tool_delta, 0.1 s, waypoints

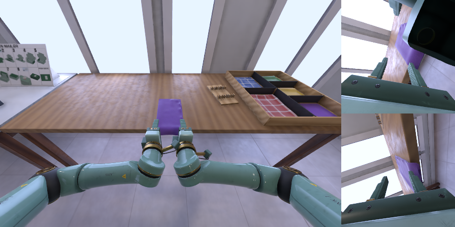R 49 396 343, -2 23 97, -5 97 -23, 56. L -60 395 342, 0 23 97, 5 97 -23, 56. Base. Head 0 42. Camera 448, 0 67 74, 100 0 0

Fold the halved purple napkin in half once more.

R501527488512500500500 L499527488512500500500 B500500500 E501500
